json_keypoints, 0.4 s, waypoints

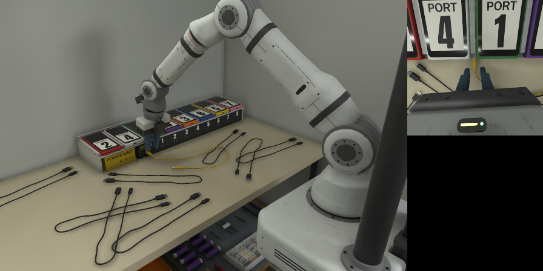R 678 158 55, 18 2 -98, 10 -99 0, 23. Base. Camera -250 708 600, 69 -58 -43, -65 -76 0
{"arm": {"points": [657.2, 155.6, 173.3, 676.1, 178.7, 55.2, 680.3, 136.3, 55.2]}, "base": [0.0, 0.0, 0.000]}

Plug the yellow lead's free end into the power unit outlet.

{"arm": {"points": [589.8, 124.9, 174.8, 594.4, 153.8, 56.5, 618.5, 118.7, 56.5]}}
